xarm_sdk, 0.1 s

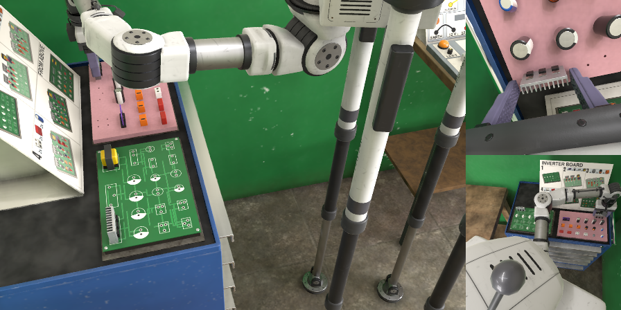R 776 -139 1005, 0 0 -100, -32 95 0, 71. Base. Camera 308 914 1732, 8 -71 -70, -100 -10 -2
arm.set_servo_cartesian([775.9, -139.2, 1004.8, 180.0, -0.2, -161.3])
arm.set_gripper_position(549)
base.move(0.0, 0.0, 0.0)

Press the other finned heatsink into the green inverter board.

arm.set_servo_cartesian([775.2, -139.9, 999.8, 180.0, -0.2, -161.3])
base.move(-0.1, 0.1, 0.0)
